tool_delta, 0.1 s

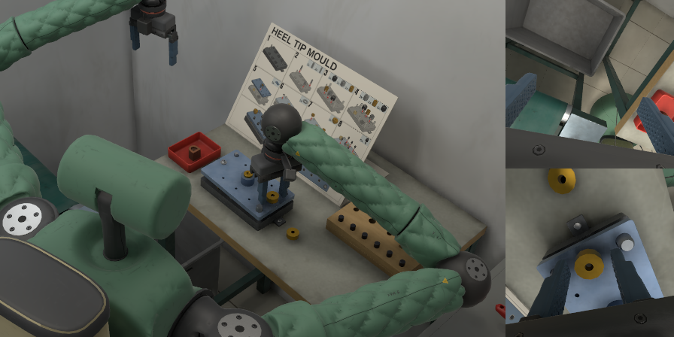R 117 1213 1282, -2 100 -2, -87 -2 -49, 45. L -193 1100 1683, 0 100 0, 84 0 -54, 110. Camera 1283, 4 66 75, 100 -6 0

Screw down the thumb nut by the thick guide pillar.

R500499500500500468500 L500500500
